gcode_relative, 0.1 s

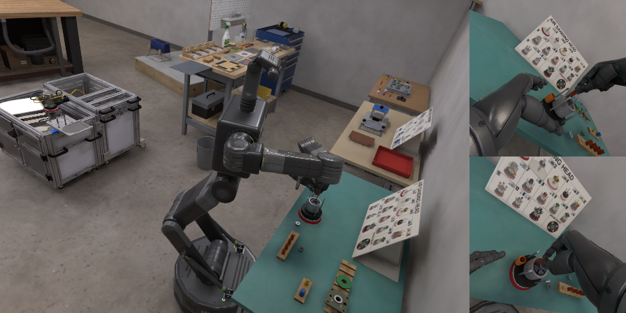R 399 36 969, 6 -11 -99, 89 -44 10, 0, tips 15 40 124, 17 52 125, 6 45 63, -10 43 56, -22 42 51. L 362 113 903, 19 -98 -9, -98 -19 0, 96, tips 15 12 123, 21 -106 124, 4 -106 125, -13 -107 122, -28 -104 102. Base. Camera 105 -1127 1840, -9 82 -56, 97 21 14

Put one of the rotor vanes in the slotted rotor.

T1 G91 G1 X-0.3 Y-0.5 Z-2.6 A0.0 B0.0 C0.0 S0.3
